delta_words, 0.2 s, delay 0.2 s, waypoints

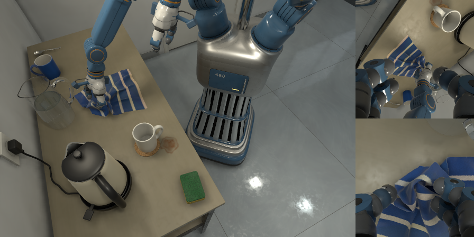R -364 705 577, -27 94 -23, -58 3 81, 44, tips 0 -34 116, 15 32 117, -15 33 117. L -70 438 584, -29 95 -11, -30 -20 -93, 46, tips 0 35 116, 16 -34 117, -15 -33 118. Camera 1584, -3 83 56, 100 4 0

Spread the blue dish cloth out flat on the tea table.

R left 1 down 23 away 1 tipaway 0 open 1i500501501m500499501 L right 0 tipaway 0 close 1t500500500i500500500m500500500
